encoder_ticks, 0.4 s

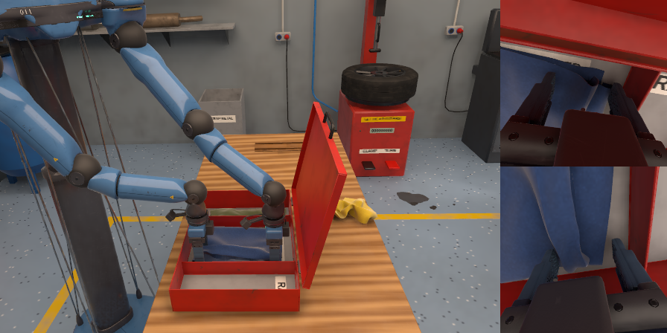R joints -43 26 55 0 -81 3, 443 125 36, 0 0 -100, 65 -76 0, 72. L joints 6 42 25 0 -67 35, 626 269 32, 0 0 -100, 64 -77 0, 72. Torso joints 845. Base. Camera 1231 -471 834, -61 65 -45, 74 67 -4
1556,2340,2673,2046,1129,2082,72,2111,2527,2329,2047,1289,2441,72,845,0,0,2048

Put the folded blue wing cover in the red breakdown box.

1550,2380,2620,2046,1142,2089,58,2112,2477,2439,2047,1229,2440,58,845,0,0,2048
